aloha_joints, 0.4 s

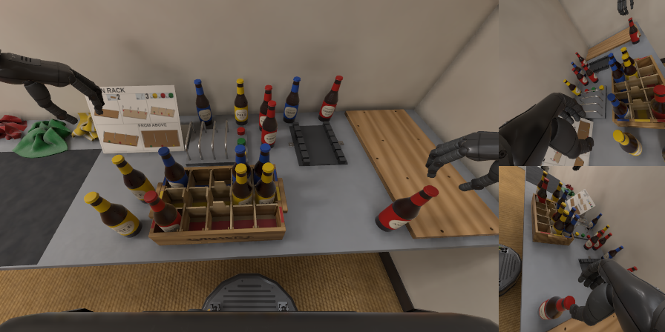R joints 80 105 -72 112 122 -68 -47, 308 -434 1075, 1 0 -100, 63 77 1, 44, tips 15 18 124, 21 76 125, 4 76 125, -13 77 122, -28 79 109. L joints 92 77 -72 91 118 -77 -39, 441 379 1146, 5 -7 -100, -57 82 -9, 40, tips 15 -19 125, 21 -74 125, 4 -74 126, -13 -75 122, -28 -76 110. Torso joints 340. Base. Head 0 52. Camera 71 0 1425, 61 0 -79, 0 -100 0
[1.604, 1.348, -1.250, 1.593, 2.054, -1.343, -0.689, 0.42, 0.015, -0.019, 0.125, 0.021, -0.074, 0.125, 0.004, -0.074, 0.126, -0.013, -0.075, 0.122, -0.028, -0.076, 0.110, 1.389, 1.827, -1.262, 1.949, 2.122, -1.190, -0.821, 0.45, 0.015, 0.018, 0.124, 0.021, 0.076, 0.125, 0.004, 0.076, 0.125, -0.013, 0.077, 0.122, -0.028, 0.079, 0.109, 0.340, 0.000, 0.000, 0.000, 0.001, 0.900]

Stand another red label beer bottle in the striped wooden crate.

[1.605, 1.348, -1.250, 1.594, 2.054, -1.343, -0.688, 0.42, 0.015, -0.020, 0.125, 0.021, -0.074, 0.125, 0.004, -0.074, 0.126, -0.013, -0.075, 0.122, -0.028, -0.076, 0.110, 1.348, 1.842, -1.342, 1.935, 2.115, -1.101, -0.893, 0.45, 0.015, 0.018, 0.124, 0.021, 0.076, 0.125, 0.004, 0.075, 0.125, -0.013, 0.076, 0.122, -0.028, 0.079, 0.109, 0.340, 0.000, 0.000, 0.000, -0.002, 0.900]
